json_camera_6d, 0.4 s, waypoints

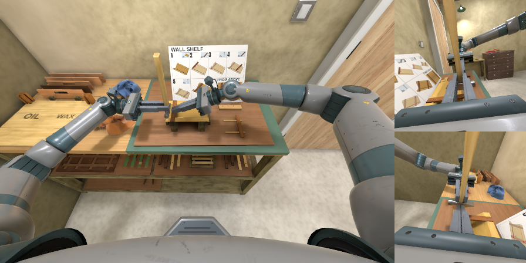R -99 -97 644, -91 23 35, 4 -78 62, 1. L -136 -110 630, 100 0 1, 1 79 -61, 15. Base. Head 0 52. Camera 598, 0 -61 -79
{"right": {"position": [-0.099, -0.097, 0.644], "rotation": [-0.420, -0.579, -0.699, 0.045, -0.782, 0.621], "gripper": 0.001}, "left": {"position": [-0.136, -0.110, 0.630], "rotation": [0.010, -0.613, -0.790, 0.008, 0.790, -0.613], "gripper": 0.015}, "base": [0.000, 0.000, 0.000], "head": [-0.001, 0.908]}

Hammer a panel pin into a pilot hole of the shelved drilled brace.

{"right": {"position": [-0.106, -0.077, 0.674], "rotation": [-0.394, -0.562, -0.727, -0.007, -0.789, 0.614], "gripper": 0.000}, "left": {"position": [-0.136, -0.110, 0.629], "rotation": [0.008, -0.613, -0.790, 0.007, 0.790, -0.612], "gripper": 0.000}, "base": [0.000, 0.000, 0.000], "head": [-0.001, 0.908]}
